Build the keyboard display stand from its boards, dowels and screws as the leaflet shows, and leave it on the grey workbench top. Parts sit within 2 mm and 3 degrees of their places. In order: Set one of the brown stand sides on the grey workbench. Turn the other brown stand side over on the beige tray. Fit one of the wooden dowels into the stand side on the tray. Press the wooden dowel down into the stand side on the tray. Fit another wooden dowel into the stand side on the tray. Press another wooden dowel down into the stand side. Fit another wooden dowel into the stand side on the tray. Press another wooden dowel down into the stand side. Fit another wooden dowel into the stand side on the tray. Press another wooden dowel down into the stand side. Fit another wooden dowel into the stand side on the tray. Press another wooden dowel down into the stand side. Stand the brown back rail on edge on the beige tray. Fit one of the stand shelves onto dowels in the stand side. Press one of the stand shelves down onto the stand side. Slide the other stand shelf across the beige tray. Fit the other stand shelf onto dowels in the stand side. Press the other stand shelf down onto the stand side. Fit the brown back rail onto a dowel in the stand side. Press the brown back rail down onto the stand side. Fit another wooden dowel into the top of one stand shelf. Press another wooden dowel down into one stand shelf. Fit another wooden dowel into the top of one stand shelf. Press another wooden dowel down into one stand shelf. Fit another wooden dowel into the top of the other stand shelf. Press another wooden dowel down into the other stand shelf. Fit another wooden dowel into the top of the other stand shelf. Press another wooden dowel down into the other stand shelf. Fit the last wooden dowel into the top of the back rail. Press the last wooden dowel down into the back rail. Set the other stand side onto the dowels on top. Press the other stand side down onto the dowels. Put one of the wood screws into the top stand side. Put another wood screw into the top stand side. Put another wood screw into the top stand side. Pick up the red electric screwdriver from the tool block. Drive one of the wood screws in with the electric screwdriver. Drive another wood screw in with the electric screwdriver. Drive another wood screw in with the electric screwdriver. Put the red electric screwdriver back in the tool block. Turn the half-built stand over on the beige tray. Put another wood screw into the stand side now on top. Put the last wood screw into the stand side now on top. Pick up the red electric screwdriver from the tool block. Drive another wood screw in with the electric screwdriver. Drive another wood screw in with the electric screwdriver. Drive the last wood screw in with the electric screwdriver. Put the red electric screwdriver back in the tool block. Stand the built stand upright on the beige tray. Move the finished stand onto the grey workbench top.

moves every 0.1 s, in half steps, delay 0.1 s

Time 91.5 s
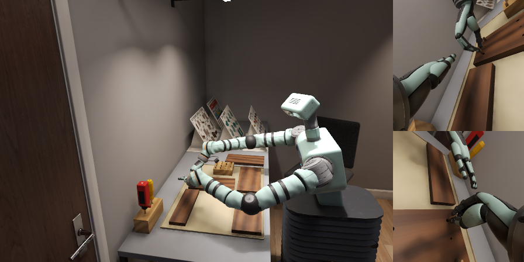C518 R492696615493600496417492445000t513533604i520547605m505545605e579657664 L481695584485596524549528417025t547413562i522380581m503371586e553667506

Rt500504499
Rt500505499
hold
hold
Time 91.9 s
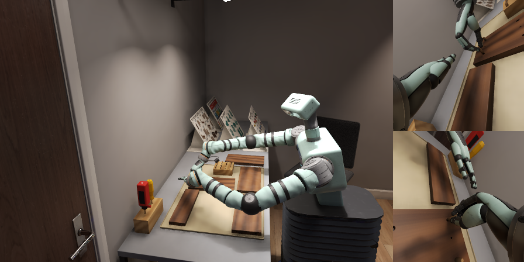C518 R492696615493600495417492445000t513533604i520547605m505545605e579657664 L481695584485596524549528417025t547413562i522380581m503371586e553667506

R502498501t500503499
R502500501t500502499i500498500m500499500
R504502499
R504504499t500501499
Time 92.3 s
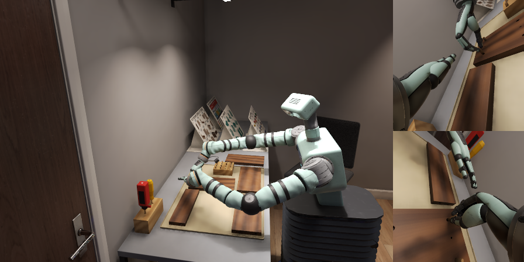C518 R492696615493600495417492445000t513533604i520547605m505545605e579658664 L481695584485596524549528417025t547413562i522380581m503371586e553667506

R502508501t500501500m500499500
R502508501i500499499
Rt500501500m500501500
hold
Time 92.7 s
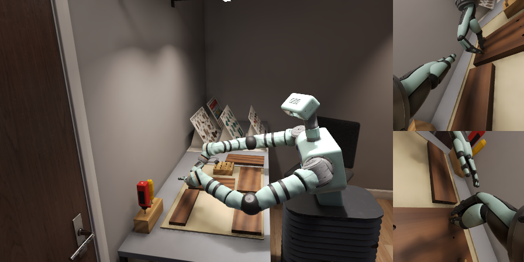C518 R492698615493600495417492445001t513532604i520547605m505545605e579659664 L481695584485596524549528417025t547413562i522380581m503371586e553667506

hold
Ri499499500
hold
Rt500501500i500499500
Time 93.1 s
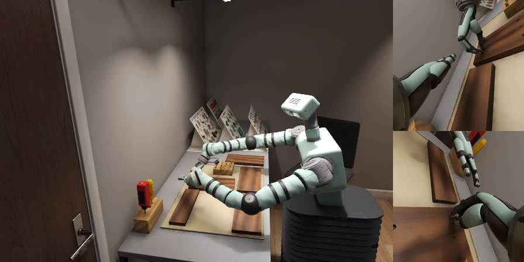C518 R492698615493600495417492445001t513533604i520547605m505546605e579659664 L481695584485596524549528417025t547413562i522380581m503371586e553667506

Rt500499500i501500500
Rt500498500i500501500m500501500
Rt500498500i500502500m500502500
Rt500497500i500503500m500503500
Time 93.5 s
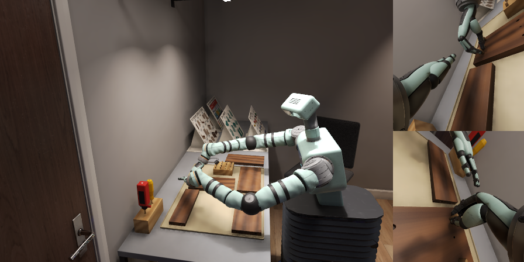C518 R492699615493600495417492445003t513531604i521548606m505546605e579659664 L481695584485596524549528417025t547413562i522380581m503371586e553667506

Rt500494500i500506500m500507500
hold
Rt500496500i499503500
Rm500502500
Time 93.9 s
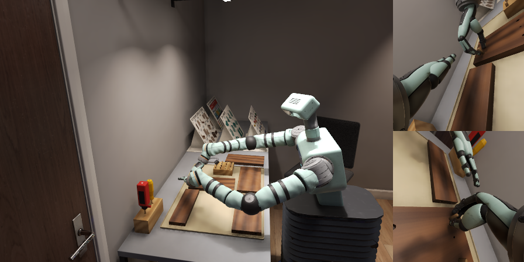C518 R492699615493600495417492445015t512526604i521554606m505553605e579659664 L481695584485596524549528417025t547413562i522380581m503371586e553667506

R504498499
hold
R504494501
R502478501
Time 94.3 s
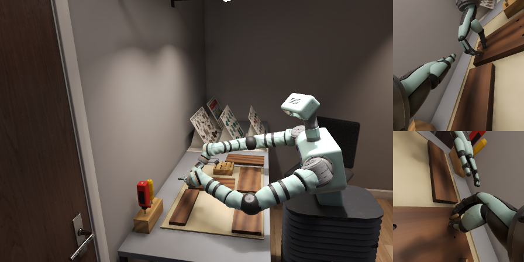C518 R492699615493600496417492445016t512525604i520554606m506554605e579659664 L481695584485596524549528417025t547413562i522380581m503371586e553667506

R504460501500502500500
R512444508500508500500
R522434519501512498500e506462529
R539440538501520496500
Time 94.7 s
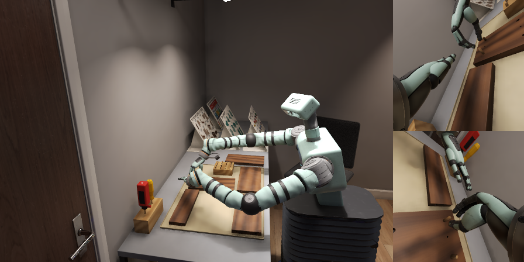C518 R494688617493600496414492449016t512525604i520554606m506554605e580653668 L481695584485596524549528417025t547413562i522380581m503371586e553668506

R557456556501526496500 L505498506
R566478567501526496500 L513504535501496502500
R571500572500524494500 L520512566503492503500
R571516572500524494500 L521516577503492503500
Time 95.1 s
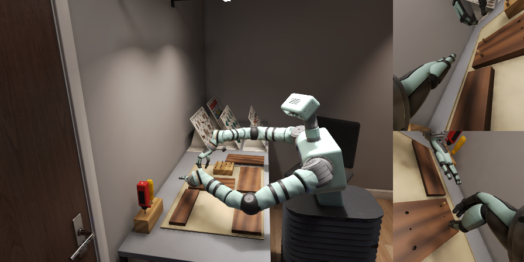C518 R507683631495600498406494467016t512525604i520554606m506554605e591648684 L483697591484595525551530419025t547413562i522380581m503371586e553669510

R569522572502522494500 L523518578505492504500
R567524569502520494500 L523518578505490504500
R569524570502522494500 L523516578505490504500
R569518570502524494500 L523516578505492504500
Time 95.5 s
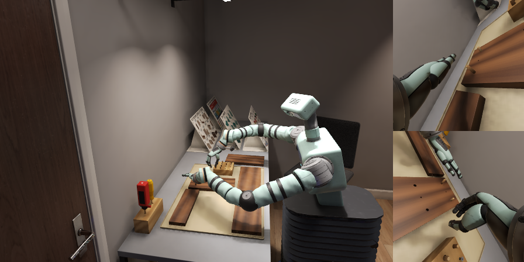C518 R522688647497600499401497484016t512525604i520554606m506554605e605647697 L487702609480594527556534424025t547413562i522380581m503371586e554672521

R565512564502522494500 L523514571505492504500
R540506541501512496500 L515506542
L507500512
R502498499
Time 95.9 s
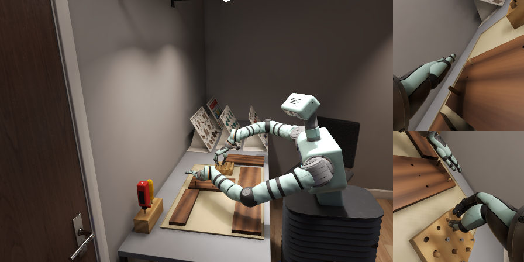C518 R531690657499600500400499494016t512525604i520554606m506554605e615645702 L490704620478593528558536427025t547413562i522380581m503371586e555674530

R501498496
hold
hold
L503496497
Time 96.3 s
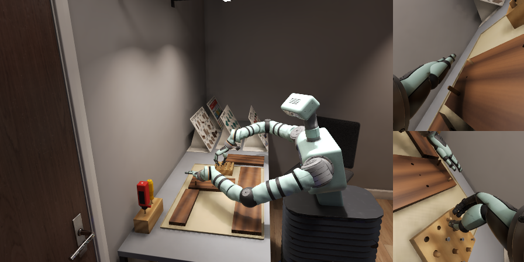C518 R531690656500600500400500494016t512525604i520554606m506554605e615645702 L490704620478593528558536427025t547413562i522380581m503371586e555674530

L502494494
hold
L503496497
hold
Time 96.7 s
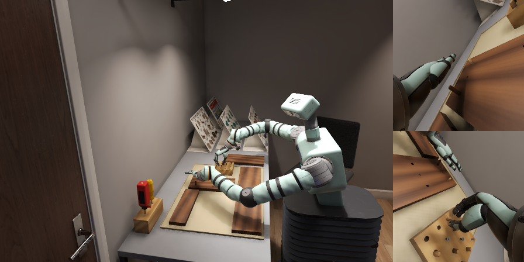C518 R531690657500600500400500494016t512525604i520554606m506554605e615645702 L490704619478593528558536427025t547413562i522380581m503371586e555674529

hold
R502496499500502500500 L503518497
L501540496500498500500e506506508
R501496496500500500500 L501540498e507506510
L502532499
